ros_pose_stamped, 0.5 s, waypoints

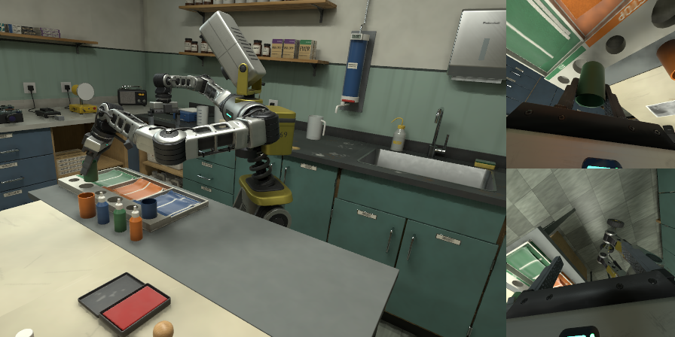R 330 -290 162, -3 8 -100, -91 -41 0, 109. L 589 36 97, 41 -11 -91, 26 97 0, 43. Base. Camera 380 1145 466, -30 -90 -31, -95 29 7
right_pose: {position: {x: 0.3297, y: -0.2903, z: 0.1622}, orientation: {x: -0.838, y: 0.544, z: 0.035, w: 0.023}}
right_gripper: {position: 0.1088}
left_pose: {position: {x: 0.5894, y: 0.0362, z: 0.0974}, orientation: {x: 0.125, y: 0.968, z: -0.029, w: 0.214}}
left_gripper: {position: 0.0427}
base: {forward: 0.0000, left: 0.0000, turn_left: 0.000}

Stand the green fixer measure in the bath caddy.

right_pose: {position: {x: 0.3295, y: -0.2903, z: 0.1621}, orientation: {x: -0.839, y: 0.542, z: 0.034, w: 0.028}}
left_pose: {position: {x: 0.6120, y: 0.0087, z: 0.0711}, orientation: {x: 0.127, y: 0.968, z: -0.031, w: 0.216}}
left_gripper: {position: 0.0379}
base: {forward: 0.0002, left: 0.0000, turn_left: 0.000}
